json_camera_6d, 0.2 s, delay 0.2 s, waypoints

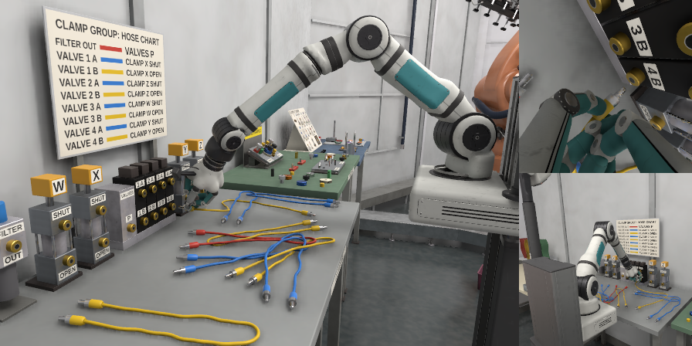R -195 92 1118, -46 76 46, 28 -36 89, 14, tips 0 -12 143, -20 7 93, 12 16 147, -6 10 148, 12 4 124. Base. Camera 393, 1 -98 -22
{"arm": {"position": [-0.195, 0.092, 1.118], "rotation": [-0.841, -0.538, 0.050, 0.284, -0.361, 0.889], "gripper": 0.014, "thumb": [0.000, -0.012, 0.143], "index": [-0.020, 0.007, 0.093], "middle": [0.012, 0.016, 0.147], "ring": [-0.006, 0.010, 0.148], "little": [0.012, 0.004, 0.124]}, "base": [0.000, 0.000, 0.000]}

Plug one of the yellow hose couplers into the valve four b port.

{"arm": {"position": [-0.201, 0.092, 1.119], "rotation": [-0.847, -0.523, 0.095, 0.316, -0.351, 0.882], "gripper": 0.001, "thumb": [0.000, -0.005, 0.139], "index": [-0.020, 0.007, 0.094], "middle": [0.013, 0.017, 0.147], "ring": [-0.001, -0.004, 0.140], "little": [0.013, 0.004, 0.124]}, "base": [0.000, 0.000, 0.000]}
